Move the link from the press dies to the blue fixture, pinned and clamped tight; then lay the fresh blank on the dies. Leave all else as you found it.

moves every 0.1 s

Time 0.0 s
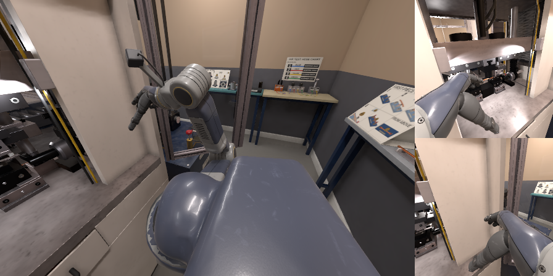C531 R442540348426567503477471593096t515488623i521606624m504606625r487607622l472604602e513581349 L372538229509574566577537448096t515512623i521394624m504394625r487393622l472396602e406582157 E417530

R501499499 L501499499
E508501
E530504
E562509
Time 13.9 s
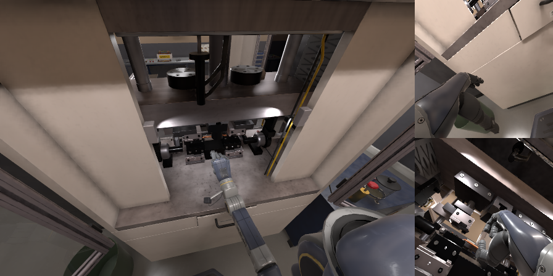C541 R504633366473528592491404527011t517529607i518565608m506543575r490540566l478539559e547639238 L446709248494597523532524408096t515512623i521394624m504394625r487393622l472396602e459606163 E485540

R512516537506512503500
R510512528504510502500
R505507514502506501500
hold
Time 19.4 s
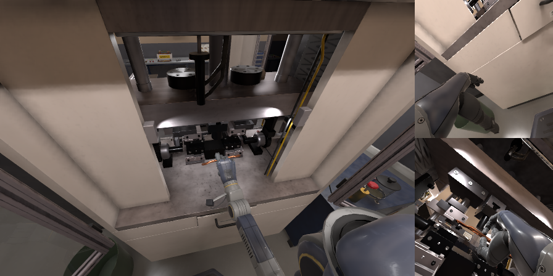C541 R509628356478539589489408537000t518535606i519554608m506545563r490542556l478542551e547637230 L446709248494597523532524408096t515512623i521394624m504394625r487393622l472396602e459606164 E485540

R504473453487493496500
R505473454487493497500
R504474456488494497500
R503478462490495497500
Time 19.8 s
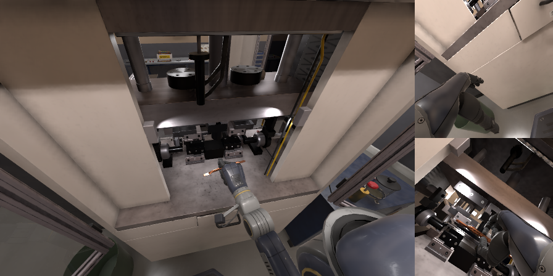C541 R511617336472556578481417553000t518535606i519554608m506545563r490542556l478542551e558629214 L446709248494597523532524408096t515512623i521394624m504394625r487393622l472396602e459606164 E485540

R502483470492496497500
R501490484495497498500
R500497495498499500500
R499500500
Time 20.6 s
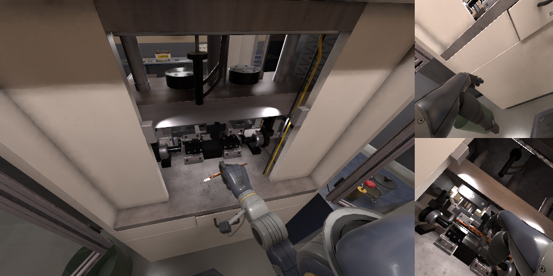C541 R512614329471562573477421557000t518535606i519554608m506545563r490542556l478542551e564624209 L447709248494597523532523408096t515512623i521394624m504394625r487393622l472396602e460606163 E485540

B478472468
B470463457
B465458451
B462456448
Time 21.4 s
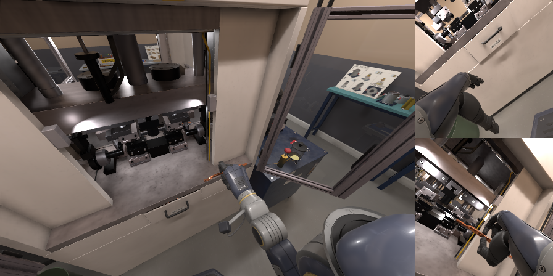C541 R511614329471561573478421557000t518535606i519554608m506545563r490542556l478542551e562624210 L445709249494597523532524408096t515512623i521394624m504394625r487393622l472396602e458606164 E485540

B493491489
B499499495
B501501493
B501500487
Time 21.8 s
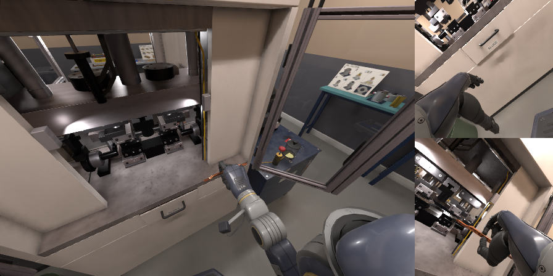C541 R511614329471562573477421557000t518535606i519554608m506545563r490542556l478542551e564624209 L447709248494597523532523408096t515512623i521394624m504394625r487393622l472396602e460606163 E485540

B500500480
B500500473
B500500468
B500499462
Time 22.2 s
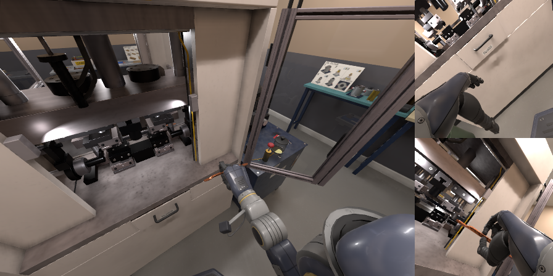C541 R511614329471561573478421557000t518535606i519554608m506545563r490542556l478542551e563624210 L446709248494597523532524408096t515512623i521394624m504394625r487393622l472396602e459606163 E485540

B500500457
B500500452
B500500447
B500500441
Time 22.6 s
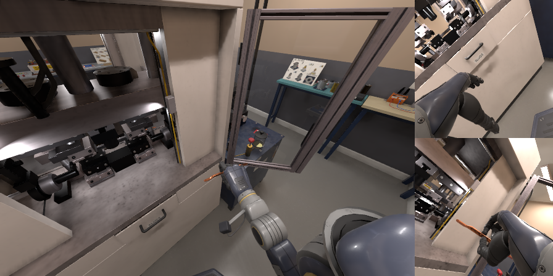C541 R511614329471561573478421557000t518535606i519554608m506545563r490542556l478542551e564624211 L446709248494597523532524408096t515512623i521394624m504394625r487393622l472396602e460606163 E485540

B500500437
B500500434
B500500430
B500500427
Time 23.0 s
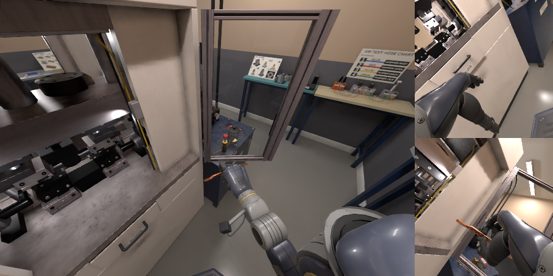C541 R511614329471561573478421557000t518535606i519554608m506545563r490542556l478542551e563624209 L446709248494597523532524408096t515512623i521394624m504394625r487393622l472396602e459606164 E485540

B500500424
B500500421
B500500419
B500500418
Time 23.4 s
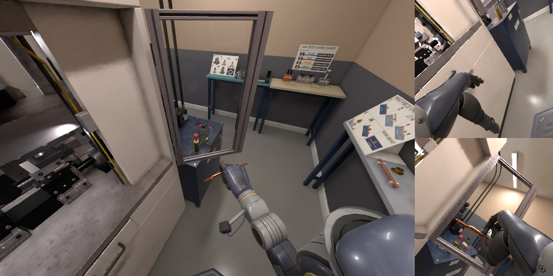C541 R511614329471561573478421557000t518535606i519554608m506545563r490542556l478542551e564624211 L446709248494597523532524408096t515512623i521394624m504394625r487393622l472396602e461606162 E485540

B500500417
B500500416
B500500415
B500500415
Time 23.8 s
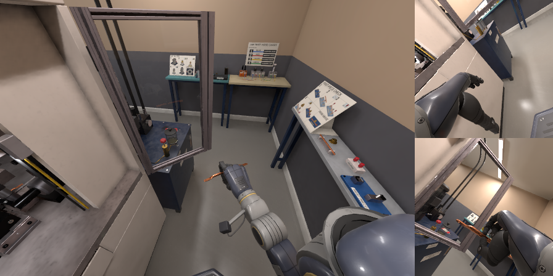C541 R511614329471561573478421557000t518535606i519554608m506545563r490542556l478542551e564624211 L446709248494597523532524408096t515512623i521394624m504394625r487393622l472396602e461606162 E485540

B500500416
B500500418
B500500420
B500500421
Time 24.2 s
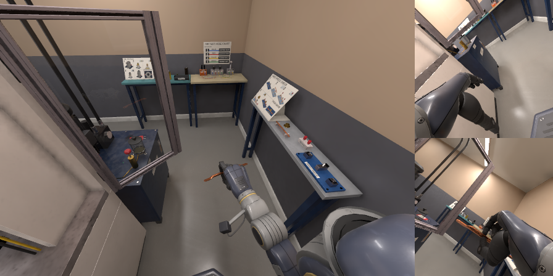C541 R511614329471561573478421557000t518535606i519554608m506545563r490542556l478542551e563624209 L446709248494597523532524408096t515512623i521394624m504394625r487393622l472396602e459606164 E485540

B500500423
B500500426
B500500430
B500500434
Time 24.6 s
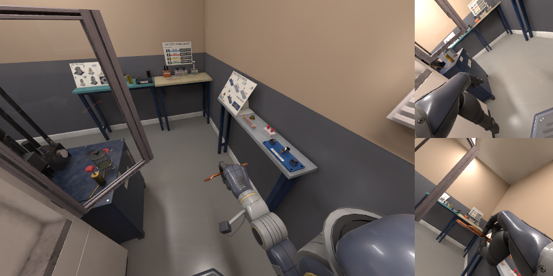C541 R511614329471561573478421557000t518535606i519554608m506545563r490542556l478542551e564624211 L446709248494597523532524408096t515512623i521394624m504394625r487393622l472396602e461606163 E485540

B500500438
B500500441
B500500446
B500500451
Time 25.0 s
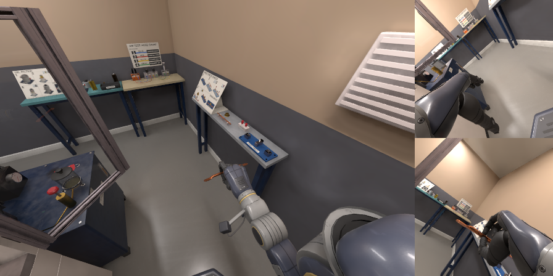C541 R511614329471561573478421557000t518535606i519554608m506545563r490542556l478542551e564624210 L446709248494597523532524408096t515512623i521394624m504394625r487393622l472396602e460606163 E485540

B500500456
B500500462
B500500468
B500500473
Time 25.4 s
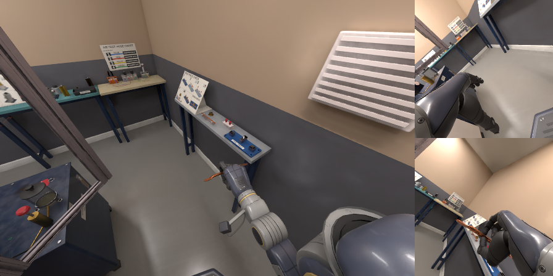C541 R511614329471561573478421557000t518535606i519554608m506545563r490542556l478542551e563624210 L446709248494597523532524408096t515512623i521394624m504394625r487393622l472396602e460606163 E485540

B500500479
B500500485
B500500491
hold
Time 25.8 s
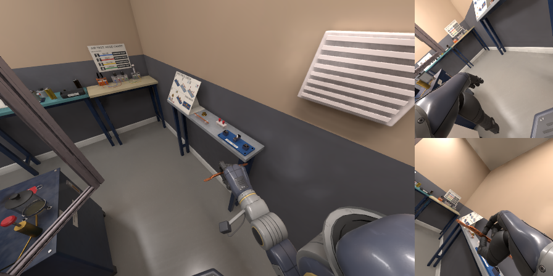C541 R511614329471561573478421557000t518535606i519554608m506545563r490542556l478542551e563624209 L446709248494597523532524408096t515512623i521394624m504394625r487393622l472396602e459606164 E485540

hold
hold
B502501497
B506504491
Rt502505498i501495496r500501500 B513509482
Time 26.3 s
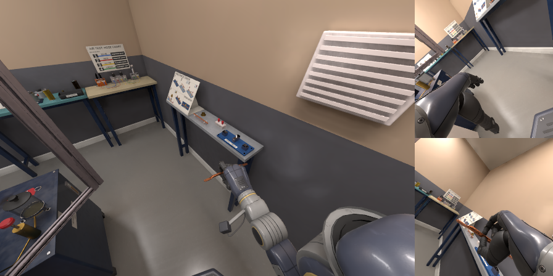C541 R511614329471561573478421557000t518535606i519554608m506545563r490542556l478542551e563624210 L446709249494597523532524408096t515512623i521394624m504394625r487393622l472396602e458606164 E485540

B519513474
B525516466
B530519459
B536522452
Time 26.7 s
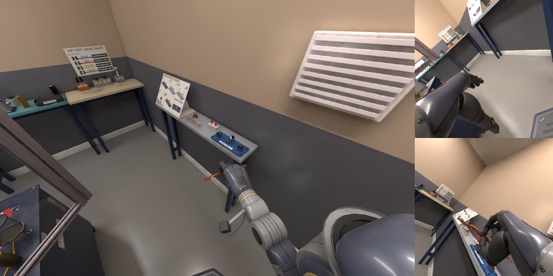C541 R511614330471561573478421557000t519535606i520554607m506545563r490543556l478542551e561624210 L446709249494597523532524408096t515512623i521394624m504394625r487393622l472396602e456606166 E485540

B540525445
B545528439
B549530433
B553532429
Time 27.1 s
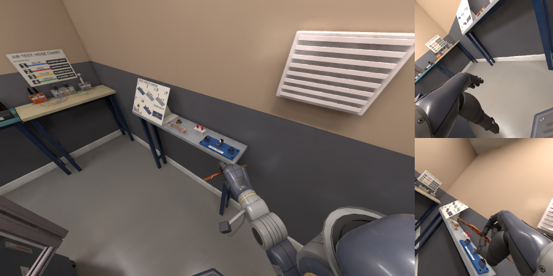C541 R511614329471561573478421557000t519535606i520554607m506545563r490543556l478542551e563624210 L446709249494597523532524408096t515512623i521394624m504394625r487393622l472396602e459606164 E485540

B555533425
B558534422
B560535420
B561535419
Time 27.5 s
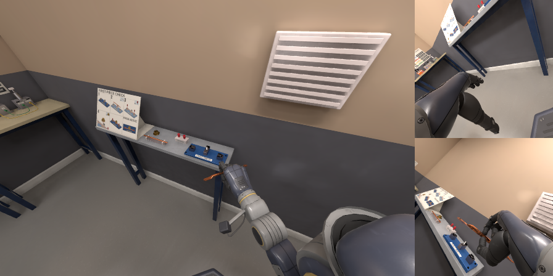C541 R511614329471561573478421557000t519535606i520554607m506545563r490543556l478542551e564624210 L446709249494597523532524408096t515512623i521394624m504394625r487393622l472396602e459606164 E485540

B561535418
B561536419
Rt500505498i500495498 B559535420
B558534422
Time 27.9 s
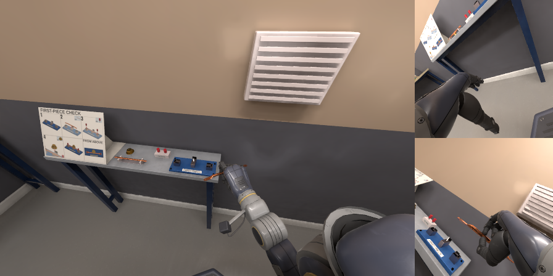C541 R511614329471561573477421557000t519535606i520554607m506545563r490543556l478542551e564624209 L447709248494597523532524408096t515512623i521394624m504394625r487393622l472396602e460606164 E485540

B556533425
B553532429
B549530433
B545528438
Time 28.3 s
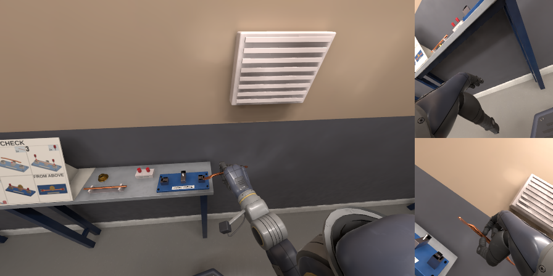C541 R511614329471562573477421557000t519535607i519554607m506545563r490543556l478542551e564624209 L447709248494597523532523408096t515512623i521394624m504394625r487393622l472396602e460606163 E485540

B541525444
B536522451
B530519458
B525516466
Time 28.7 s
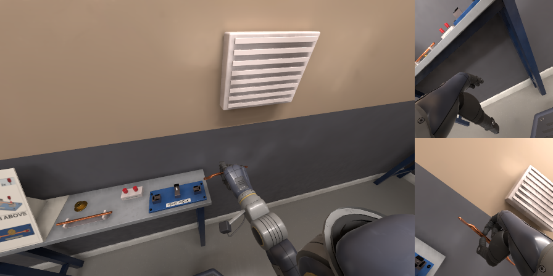C541 R511614329471562573477421557000t519535607i519554607m506545563r490543556l478542551e564624209 L447709248494597523532523408096t515512623i521394624m504394625r487393622l472396602e460606163 E485540

B519513474
B513509482
B507505490
B502504497
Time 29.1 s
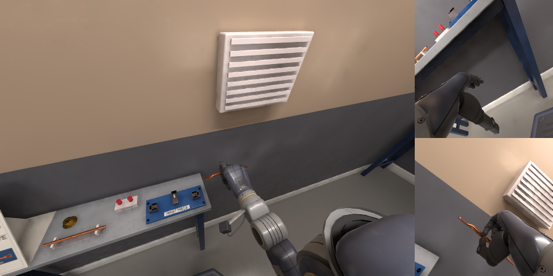C541 R511614329471562573477421557000t519535607i519554607m506545563r490543556l478542551e564624209 L447709248494597523532523408096t515512623i521394624m504394625r487393622l472396602e460606163 E485540

B499509501
B497520502
B496532503
B495543504
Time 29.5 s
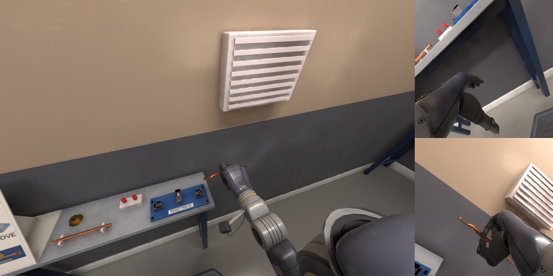C541 R510614329470561573478421557000t519535607i519554607m506545563r490543556l478542551e561624209 L445708248493597523532524408096t515512623i521394624m504394625r487393622l472396602e457606163 E485540

B494551504
B493557505
B492561505
B492564505
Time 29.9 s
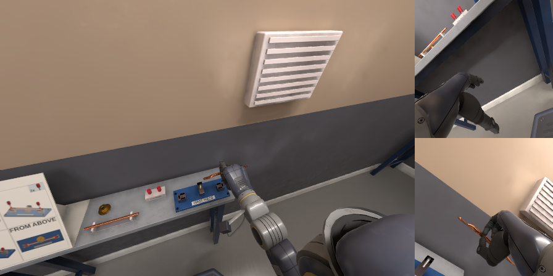C541 R511614329471561573478421557000t519535607i519554607m506545563r490543556l478542551e563624209 L446709248494597523532524408096t515512623i521394624m504394625r487393622l472396602e459606163 E485540

B492563505
B492561506
B493557505
B494550504
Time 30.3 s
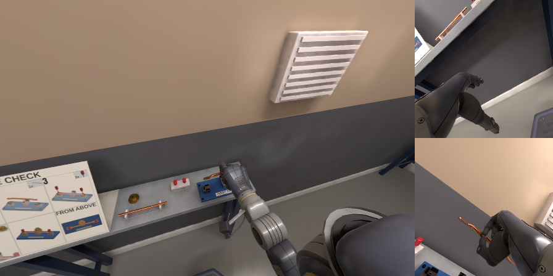C541 R511614329471561573477421557000t519535607i519554607m506545563r490543556l478542551e564624209 L447709248494597523532524408096t515512623i521394624m504394625r487393622l472396602e460606164 E485540

B495541504
B496532503
Rt499506497 B497521502
B499510501
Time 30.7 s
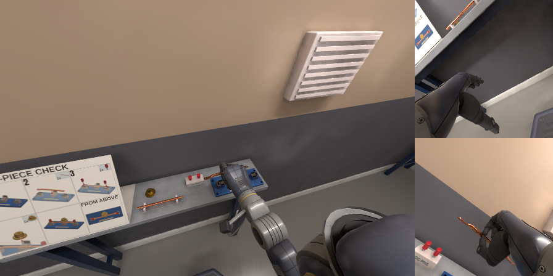C541 R512614329471561573477421557000t519535606i519554607m506545563r490543556l478542551e565624210 L447709249494597523532524408096t515512623i521394624m504394625r487393622l472396602e461606164 E485540

hold
hold
hold
hold
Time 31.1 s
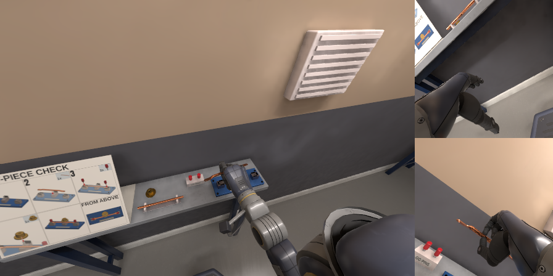C541 R511614329471561573478421557000t517535606i519554607m506545563r490543556l478542551e563624209 L446709248494597523532524408096t515512623i521394624m504394625r487393622l472396602e459606163 E485540

hold
hold
hold
hold
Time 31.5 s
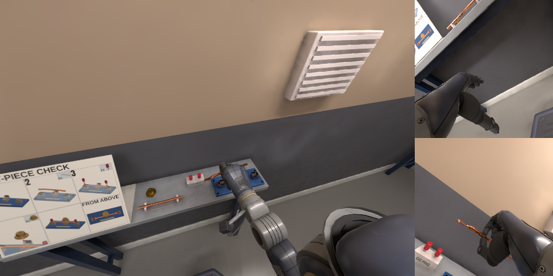C541 R511614329471561573478421557000t517535606i519554607m506545563r490543556l478542551e564624209 L446709248494597523532524408096t515512623i521394624m504394625r487393622l472396602e459606164 E485540

R509513508500502499500
R518527517499505498500
R524535522499506498500
R526538524500507498500
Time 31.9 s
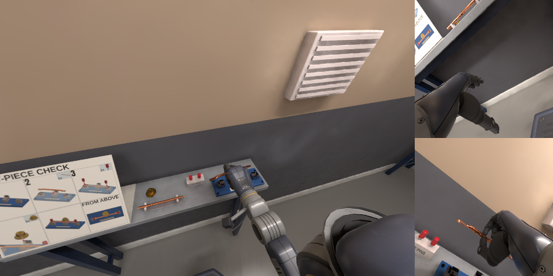C541 R517622334475563574479422559000t517535606i519554607m506545563r490543556l478542551e564625211 L446709248494597523532524408096t515512623i521394624m504394625r487393622l472396602e459606164 E485540

R527540524500507498500
R527539523499507498500
R522533520499506498500
R517525516500505498500
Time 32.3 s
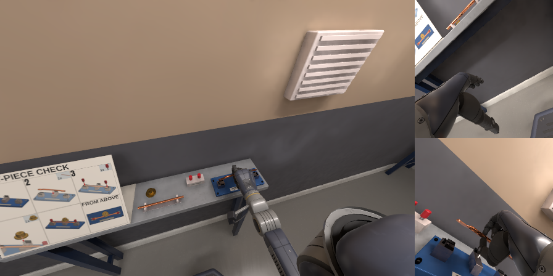C541 R529641345485564576483423562000t517535606i519554607m506545563r490543556l478542551e562629216 L446709248494597523532524408096t515512623i521394624m504394625r487393622l472396602e459606164 E485540

R509513508500503499500
R503504502
hold
hold
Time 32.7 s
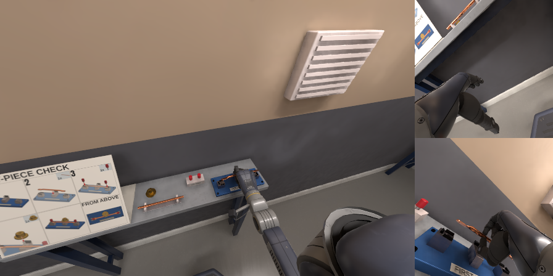C541 R532644347488564576484423562000t517535606i519554607m506545563r490543556l478542551e562630218 L446709248494597523532524408096t515512623i521394624m504394625r487393622l472396602e459606163 E485540

R498508501499500499500
R497517503498501499500
R497516503
R498511501
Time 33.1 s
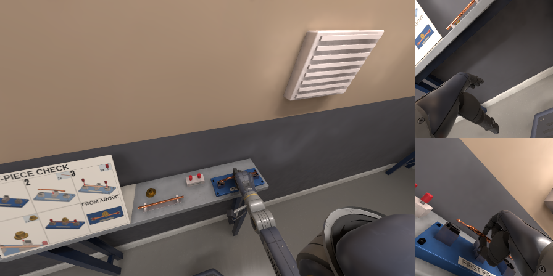C541 R531649348489565575484424564000t517535606i519554607m506545563r490543556l478542551e559631219 L446709248494597523532524408096t515512623i521394624m504394625r487393622l472396602e459606163 E485540

R499509500
R500507500
hold
hold
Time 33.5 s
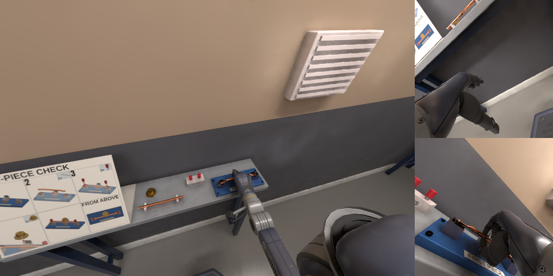C541 R531653348489565575484424564000t517535606i519554607m506545563r490543556l478542551e559631219 L446709248494597523532524408096t515512623i521394624m504394625r487393622l472396602e459606164 E485540

hold
R500500499t500503499i500498499
Rt500501500i500499500
R500500500t500498500i500501500
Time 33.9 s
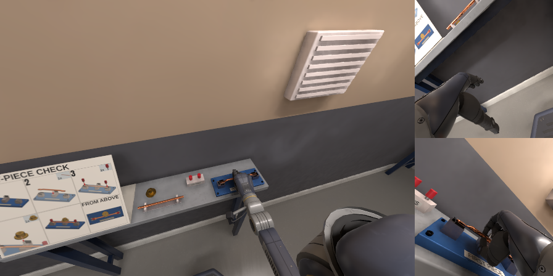C541 R531653348489565575484424564000t517535606i519555608m506545563r490543556l478542551e559631219 L446709248494597523532524408096t515512623i521394624m504394625r487393622l472396602e459606164 E485540

Rt500497500i500503500
Rt500496499i500504499
Rt500493501i499509500m500499503r500499502l500499501
Rt500495501i499507500m500499506r500497503l501497503
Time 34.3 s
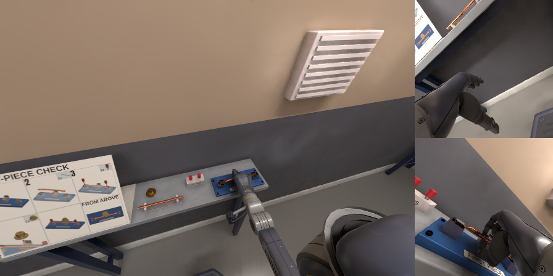C541 R531653348489565575484425564007t517530606i519560607m506545563r490543556l478542551e559631219 L446709248494597523532524408096t515512623i521394624m504394625r487393622l472396602e459606164 E485540

Rt500497500r500498506l500499504
Rt500501499m500500506r500499504l501499503
Rm500500505r500500503l501500506
R500496496m500499505r500500502
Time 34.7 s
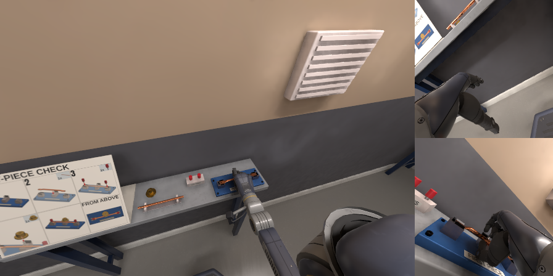C541 R531653348489565575484425564011t517528606i518564608m506544571r490540562l478540556e559631219 L446709248494597523532524408096t515512623i521394624m504394625r487393622l472396602e459606164 E485540

R501490490t500501500r500500502
R501481485499499500500m500500502r500500502
R499472482496498500500r500500502
R494471487492497499500r500500502
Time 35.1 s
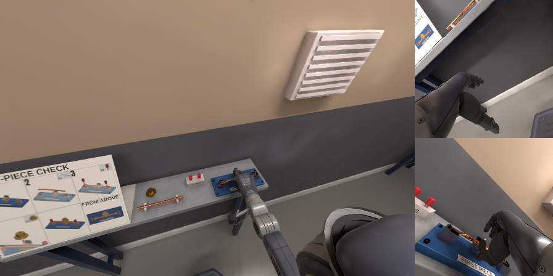C541 R531647344488566574483425565010t517529606i518564608m506543574r490540564l479539559e562628214 L446709248494597523532524408096t515512623i521394624m504394625r487393622l472396602e459606163 E485540

R488478495488495498500r500500502
R483485501485493497500
R482487503484493497500
R483488502485493498500
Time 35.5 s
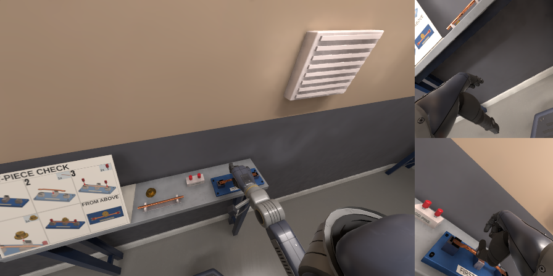C541 R526638341485580559475440576010t517529606i518564608m506544574r490540566l479540559e566631223 L446709248494597523532524408096t515512623i521394624m504394625r487393622l472396602e459606164 E485540

R485490501487494498500
R490494500491496498500
R496498499
hold
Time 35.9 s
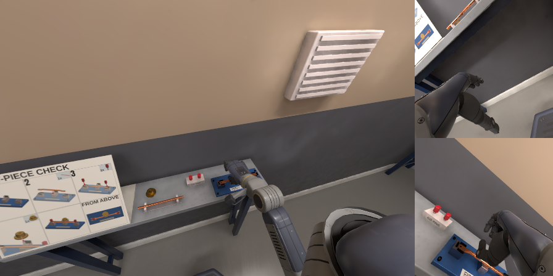C541 R520635341483588544468453583010t517529606i518564608m506544574r490540566l479540559e561635231 L446709248494597523532524408096t515512623i521394624m504394625r487393622l472396602e459606163 E485540

hold
hold
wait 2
Rt501497504i500503505m500500504
Rt501486514i499516515m499505523
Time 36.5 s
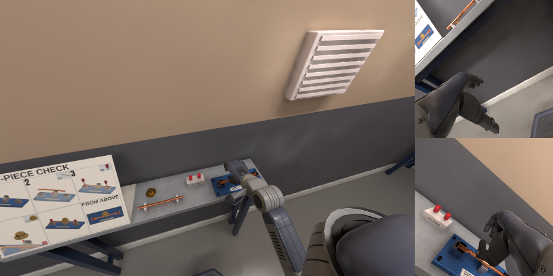C541 R521635341484588544468453583010t517529607i518565609m506544575r490540566l479540559e561635231 L446709248494597523532524408096t515512623i521394624m504394625r487393622l472396602e459606163 E485540

Rt500472518i501532517m498528544
Rt499468513i503535510m497551544
Rt498474504i505521502m500556527
Rt498485499i505508499m503537508
